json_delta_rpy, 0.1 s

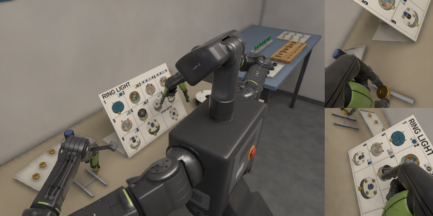R 328 -230 1040, 0 2 -100, 71 71 1, 72, tips 15 -12 123, 15 105 124, 7 44 75, -10 40 67, -21 39 59. L 405 171 928, 0 0 -100, -71 71 0, 10, tips 15 -29 125, 16 -64 126, 6 -44 68, -10 -41 60, -22 -40 54. Base. Camera -190 530 1614, 51 -66 -55, -80 -60 -2

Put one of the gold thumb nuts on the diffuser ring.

{"left": {"position": {"x": -3.5, "y": 0.6, "z": 0.4}, "rotation": {"roll": 0.2, "pitch": 0.0, "yaw": -1.3}, "grip": 0.00, "index": {"index_x": -1.0, "index_y": 0.0, "index_z": 0.0}}}
